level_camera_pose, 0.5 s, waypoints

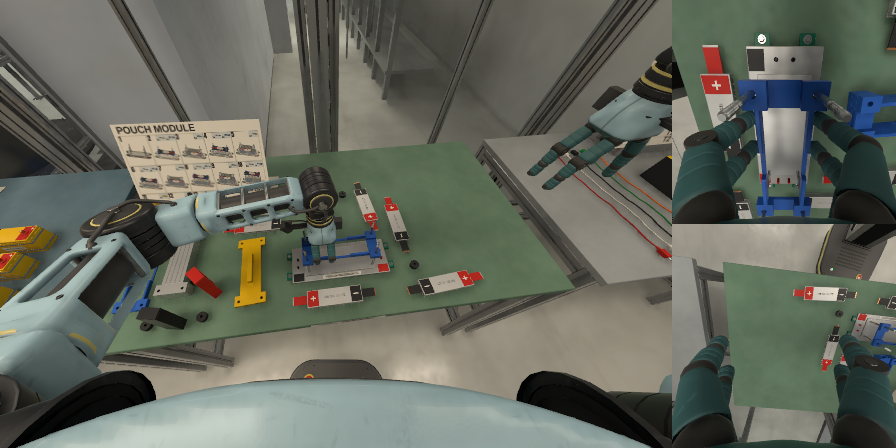R 439 281 322, 0 100 0, -97 0 -25, 112, tips 19 -66 131, 19 66 131, -19 66 131, -19 -66 131. L -35 530 297, 0 100 0, -13 0 99, 54, tips 19 35 131, 19 -35 131, -19 -35 131, -19 35 131. Base. Head 0 54. Camera 621, 0 81 58, 100 0 0
R610570330500600500403500475112t500500500i500500500m500500500r500500500 L491632324500600500487500599054t500500500i500500500m500500500r500500500 B500500500 E500500

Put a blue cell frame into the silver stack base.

L491647324500600499487501599039t500487498i500521496m500521496r500479496
